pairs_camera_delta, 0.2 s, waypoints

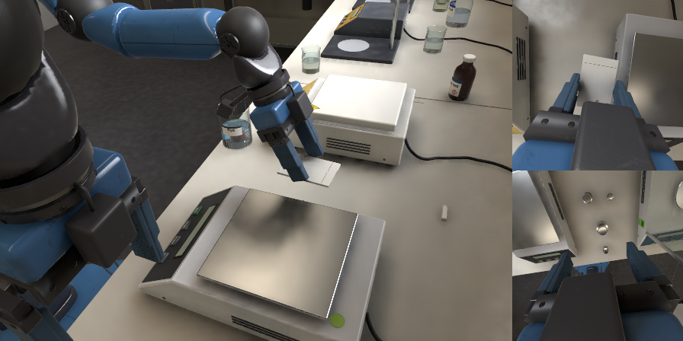R -122 104 316, 8 76 64, -39 62 -68, 94. L 83 -15 628, 46 79 40, -47 60 -65, 59. Camera 518, -8 -76 -64

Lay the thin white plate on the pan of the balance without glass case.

R: position x=+0 y=+0 z=+0 | L: position x=-17 y=+27 z=-39 rotation rx=+0.1 ry=+1.3 rz=+1.1 grip=-5
